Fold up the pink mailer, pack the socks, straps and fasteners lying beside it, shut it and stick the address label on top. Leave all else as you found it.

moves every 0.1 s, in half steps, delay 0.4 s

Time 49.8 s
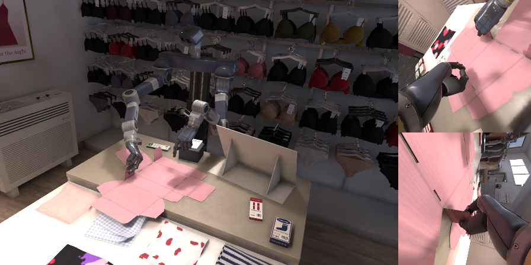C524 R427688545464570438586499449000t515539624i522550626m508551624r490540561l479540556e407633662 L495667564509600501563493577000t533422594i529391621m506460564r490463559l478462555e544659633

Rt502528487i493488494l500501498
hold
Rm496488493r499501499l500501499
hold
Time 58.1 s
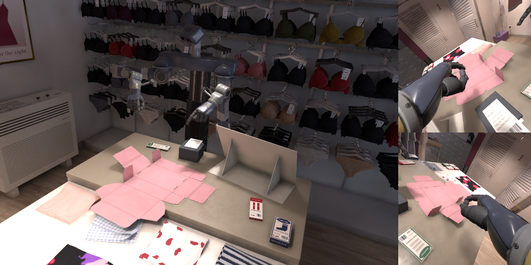C524 R425642625519595475497475403000t535581594i529611621m506539570r490536566l477536564e372608727 L507643599469595492555525580000t533422594i529391621m506460564r490463559l478462555e551672649

Rl500500499 B492484507
B487476511
B483467514
B480460516
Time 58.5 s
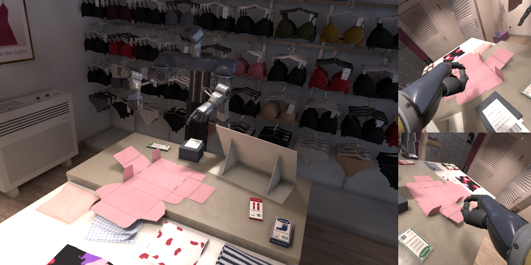C524 R425643625519595475497475403000t533579594i529610621m506540564r491537559l478538555e371608727 L507643599469595492554525580000t533422594i529391621m506460564r490463559l478462555e551672649

B477454519
B474449522
B472445524
B471442525
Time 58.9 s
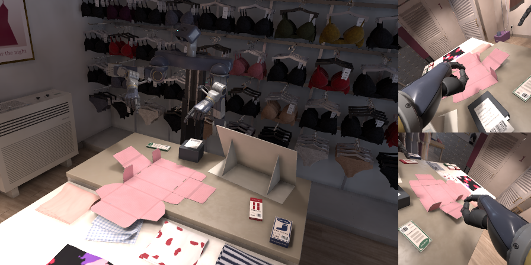C524 R419642632520595476501476403000t533578595i529610621m506540564r491537559l478538555e363608732 L502643609469595491551525582000t533422594i529391621m506460564r490463559l478462555e545672659

B470439526
B470438527
B470439526
B471441525
